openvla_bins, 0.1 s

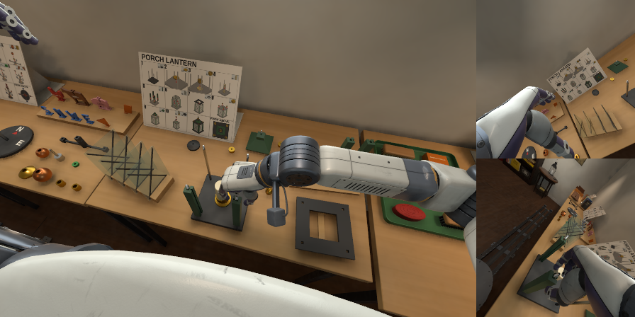R -4 104 532, -3 58 82, -96 -24 13, 22, tips 15 21 124, 15 73 126, 6 43 74, -10 41 65, -22 39 59. L -398 -175 347, 0 57 82, -24 80 -56, 96, tips 15 12 123, 21 -106 124, 4 -106 125, -13 -107 122, -28 -104 102. Base. Head 14 55. Camera 1453, 0 -57 -82

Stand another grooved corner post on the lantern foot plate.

129 120 119 128 129 128 58 128 128 128 128 128 128 128 128 128 128 127 129 128 128 128 128 128 128 128 128 128 255 128 128 128 128 128 128 128 128 128 128 128 128 128 128 128 128 128 128 128 128
